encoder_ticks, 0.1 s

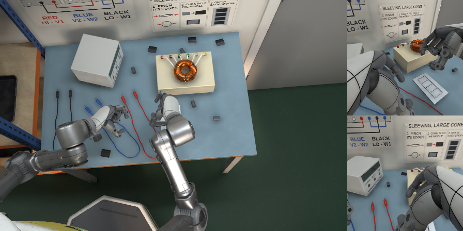R joints 20 24 -10 126 37 -86 51, 601 -163 181, 1 57 -82, 100 -2 0, 24, tips 15 22 122, 17 79 123, 7 47 80, -11 43 72. L joints 29 13 -47 129 10 -90 80, 516 -73 180, 0 -57 -82, -100 0 0, 23, tips 15 -23 123, 17 -78 123, 7 -47 80, -11 -43 72. Torso joints 749. Base. Camera 223 -345 1382, 29 8 -95, 21 -98 -2
2281,2316,1935,3484,2474,1066,2628,24,15,22,122,17,79,123,7,47,80,-11,43,72,2376,2195,1515,3516,2165,1027,2953,23,15,-23,123,17,-78,123,7,-47,80,-11,-43,72,749,0,0,2048

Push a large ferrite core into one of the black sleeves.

2298,2259,1886,3439,2335,1080,2698,19,15,28,121,18,73,122,7,47,79,-11,43,71,2319,2233,1511,3564,2150,1041,2941,24,15,-23,123,17,-79,123,7,-47,80,-11,-43,72,749,0,0,2048
